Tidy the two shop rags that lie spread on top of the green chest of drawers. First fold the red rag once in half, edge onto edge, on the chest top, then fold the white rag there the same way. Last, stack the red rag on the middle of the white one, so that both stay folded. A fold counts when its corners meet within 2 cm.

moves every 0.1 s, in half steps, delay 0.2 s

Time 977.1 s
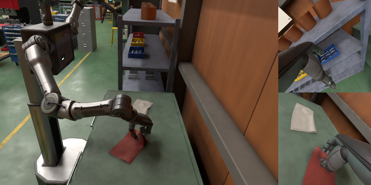C528 R507654425499600499578501563020t519540644i527578647m507578646r488548575l475547567e411617427 L439554675500600500400500502114t518513647i525376648m505375649r485375645l467377622e355524735

Rt500493502i500499501m500499501r500501497l500500497
R497514499t500493502r500501497l500501498
Rt500493503r499502499l500501500
Rr499501501l500500502
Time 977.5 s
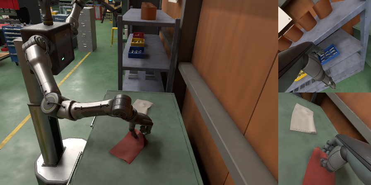C528 R507654425500600499578501563021t518538645i528577648m507576648r489549571l475548563e410617427 L438554675500600500400500502114t518513647i525376648m505375649r485375645l467377622e355523735

Rr500500503l500499503
Rm501499501r500499503
Rt500493502r500499503l501499502
R499500498500500500500l501500502
R496496497t500492502i501502500m500502500r500500502
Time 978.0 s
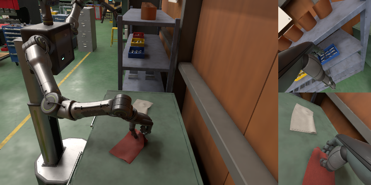C528 R507653425500600499578501563020t518538646i528576649m507576648r488549573l474548566e411617427 L438554675500600500400500502114t518513647i525376648m505375649r485375645l467377622e354523735

R496488495502500499500t500490502i501505500m500506500r500500502l500500502
R492468493t499492501i500507500m500509500r500499503l500500502
R488446488504498498500r500500502l500500502
R477434469502494499500t500497500r500500502l500500502
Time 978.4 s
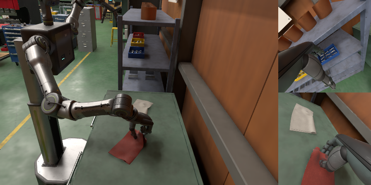C528 R507653425500600499578501563028t518532647i528579649m508578649r488549575l475547568e410617427 L439554675500600500400500502114t518513647i525376648m505375649r485375645l467377622e354523735

R463438449502488499500t500499500
R452452430503484501500l500499501
R447462421503482501500
R447478419500484500500
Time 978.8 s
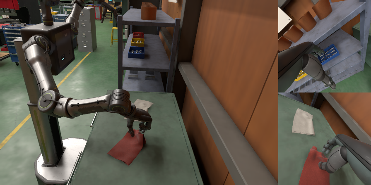C528 R504644420500600500576500565039t518527648i528584649m508585649r488548578l474547570e409611423 L439553674500600500400500502114t518513647i525376648m505375649r485375645l467377622e355524735

R446490424500486500500l501500500
R452498434498488501500
R458500444498492501500
R471500463500494500500
